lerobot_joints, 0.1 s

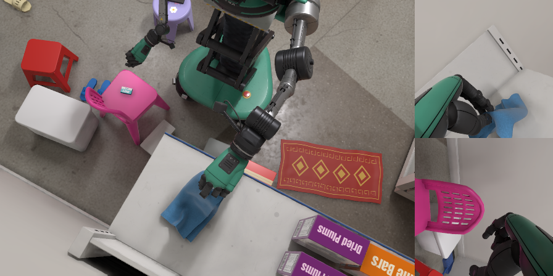R joints -28 36 -17 102 -60 -47 45, 309 -399 578, 21 -76 -61, 96 26 -1, 34, tips 15 13 125, 15 80 126, 7 43 74, -10 40 66, -21 39 60. L joints 108 17 -33 36 47 -67 -7, 775 239 1247, 41 -9 -91, -88 20 -42, 0, tips 12 -37 125, 24 -50 125, 6 -53 126, -10 -43 56, -22 -42 51. Torso joints 211. Camera 909 293 2189, -25 -11 -96, -47 88 2
{"right_j1.pos": -27.7, "right_j2.pos": 36.0, "right_j3.pos": -16.5, "right_j4.pos": 102.1, "right_j5.pos": -59.7, "right_j6.pos": -47.3, "right_j7.pos": 45.5, "right_grip.pos": 35, "right_thumb_x.pos": 15.1, "right_thumb_y.pos": 13.1, "right_thumb_z.pos": 124.5, "right_index_x.pos": 15.1, "right_index_y.pos": 80.4, "right_index_z.pos": 125.7, "right_middle_x.pos": 6.5, "right_middle_y.pos": 43.4, "right_middle_z.pos": 73.8, "right_ring_x.pos": -9.7, "right_ring_y.pos": 40.3, "right_ring_z.pos": 65.8, "right_little_x.pos": -21.0, "right_little_y.pos": 38.6, "right_little_z.pos": 59.8, "left_j1.pos": 108.4, "left_j2.pos": 17.5, "left_j3.pos": -33.2, "left_j4.pos": 35.9, "left_j5.pos": 47.1, "left_j6.pos": -66.7, "left_j7.pos": -7.0, "left_grip.pos": 0, "left_thumb_x.pos": 12.5, "left_thumb_y.pos": -36.8, "left_thumb_z.pos": 124.7, "left_index_x.pos": 23.6, "left_index_y.pos": -49.6, "left_index_z.pos": 125.5, "left_middle_x.pos": 5.8, "left_middle_y.pos": -52.6, "left_middle_z.pos": 126.2, "left_ring_x.pos": -10.2, "left_ring_y.pos": -43.0, "left_ring_z.pos": 55.9, "left_little_x.pos": -22.0, "left_little_y.pos": -41.9, "left_little_z.pos": 50.7, "t1.pos": 210.9}

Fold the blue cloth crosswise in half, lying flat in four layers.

{"right_j1.pos": -27.7, "right_j2.pos": 36.0, "right_j3.pos": -16.5, "right_j4.pos": 102.1, "right_j5.pos": -59.7, "right_j6.pos": -47.3, "right_j7.pos": 45.5, "right_grip.pos": 35, "right_thumb_x.pos": 15.1, "right_thumb_y.pos": 13.1, "right_thumb_z.pos": 124.5, "right_index_x.pos": 15.2, "right_index_y.pos": 81.1, "right_index_z.pos": 125.7, "right_middle_x.pos": 6.5, "right_middle_y.pos": 43.5, "right_middle_z.pos": 73.7, "right_ring_x.pos": -9.7, "right_ring_y.pos": 40.0, "right_ring_z.pos": 65.7, "right_little_x.pos": -20.7, "right_little_y.pos": 38.6, "right_little_z.pos": 60.0, "left_j1.pos": 107.7, "left_j2.pos": 17.7, "left_j3.pos": -31.6, "left_j4.pos": 37.1, "left_j5.pos": 47.0, "left_j6.pos": -60.2, "left_j7.pos": -7.2, "left_grip.pos": 0, "left_thumb_x.pos": 19.4, "left_thumb_y.pos": -73.4, "left_thumb_z.pos": 106.5, "left_index_x.pos": 18.3, "left_index_y.pos": -32.1, "left_index_z.pos": 116.9, "left_middle_x.pos": 4.7, "left_middle_y.pos": -34.2, "left_middle_z.pos": 114.9, "left_ring_x.pos": -10.7, "left_ring_y.pos": -42.4, "left_ring_z.pos": 55.6, "left_little_x.pos": -21.3, "left_little_y.pos": -41.1, "left_little_z.pos": 51.3, "t1.pos": 210.8}
